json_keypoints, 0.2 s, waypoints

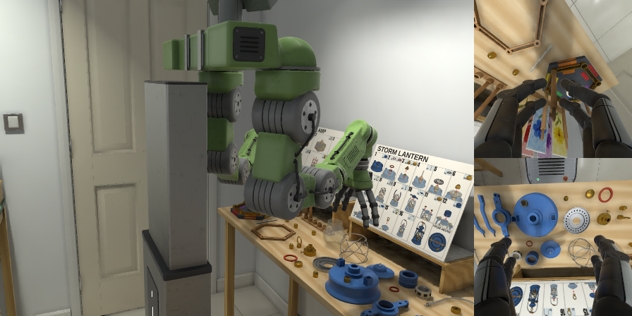R 459 5 1015, 0 0 -100, 0 100 0, 126, tips 18 -74 147, 18 74 147, -18 74 147, -18 -74 147. L 415 583 940, 19 18 -97, -69 72 -1, 20, tips 18 18 146, 18 -17 146, -18 -18 147, -18 19 147. Base. Camera -345 -928 1431, 39 90 -20, 92 -39 2
{"right": {"points": [459.4, 5.5, 1135.5, 459.4, -67.8, 1015.6, 459.3, 78.3, 1015.3], "thumb": [18.4, -73.8, 146.7], "index": [18.4, 73.6, 146.7], "middle": [-18.4, 73.6, 146.7], "ring": [-18.4, -73.6, 146.7]}, "left": {"points": [392.2, 561.7, 1056.0, 401.2, 597.1, 940.0, 428.9, 568.4, 940.2], "thumb": [18.4, 18.5, 146.3], "index": [18.4, -17.4, 146.2], "middle": [-18.4, -18.4, 146.6], "ring": [-18.4, 18.7, 146.6]}, "base": [0.0, 0.0, 0.000]}

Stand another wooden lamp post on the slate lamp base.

{"right": {"points": [459.4, 5.2, 1135.5, 459.4, -68.0, 1015.6, 459.4, 78.1, 1015.4]}, "left": {"points": [392.2, 561.7, 1056.0, 399.9, 598.4, 940.0, 430.2, 567.0, 940.3], "thumb": [18.4, 19.6, 146.3], "index": [18.4, -19.6, 146.4], "middle": [-18.4, -20.1, 146.7], "ring": [-18.4, 21.1, 147.0]}}
